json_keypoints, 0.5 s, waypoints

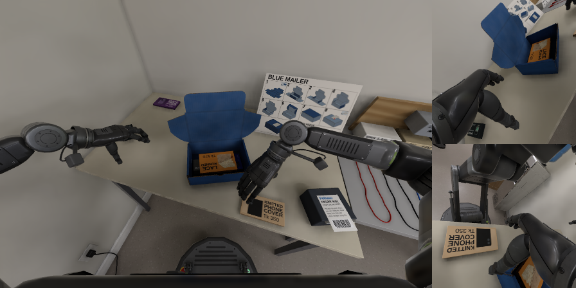R 300 -149 910, 0 0 -100, -66 75 0, 96, tips 15 -15 121, 21 109 123, 4 109 124, -13 110 120, -28 107 100. L 419 301 973, 15 -15 -98, -69 69 -21, 96, tips 15 13 123, 21 -104 125, 4 -106 125, -13 -106 121, -28 -105 102. Base. Head 0 49. Camera 79 1 1409, 64 0 -76, 0 -100 0
{"right": {"points": [299.1, -148.9, 1029.9, 338.2, -192.0, 910.0, 261.1, -105.3, 909.8], "thumb": [15.0, -14.7, 121.4], "index": [20.9, 108.6, 122.9], "middle": [3.7, 109.4, 124.2], "ring": [-12.8, 109.8, 119.9], "little": [-27.6, 106.6, 100.4]}, "left": {"points": [401.1, 318.5, 1090.8, 378.5, 340.6, 961.3, 459.1, 260.7, 985.6], "thumb": [15.1, 12.8, 122.7], "index": [20.7, -104.3, 124.7], "middle": [4.4, -106.4, 125.3], "ring": [-12.9, -106.4, 121.3], "little": [-27.9, -104.7, 102.0]}, "base": [0.0, 0.0, 0.000], "head": [-0.002, 0.849]}

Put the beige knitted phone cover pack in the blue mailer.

{"right": {"points": [262.1, -186.0, 1010.1, 317.3, -201.9, 889.9, 206.0, -169.3, 890.4], "thumb": [14.9, -14.6, 121.7], "index": [20.9, 108.8, 122.9], "middle": [3.8, 109.4, 124.3], "little": [-27.7, 106.7, 100.3]}, "left": {"points": [401.0, 318.5, 1090.4, 378.5, 340.6, 960.9, 459.0, 260.8, 985.2], "thumb": [15.0, 13.0, 123.2], "index": [20.8, -106.2, 124.6], "little": [-27.9, -104.9, 102.1]}, "head": [0.000, 0.848]}
